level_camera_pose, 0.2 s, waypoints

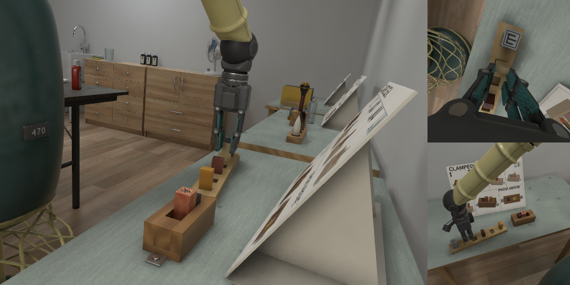R 55 203 750, 0 100 0, 97 0 -24, 24. Camera 274, 3 26 96, 99 -11 0
R514551437500600500597500476024

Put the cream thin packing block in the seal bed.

R514546438500600500597500476015
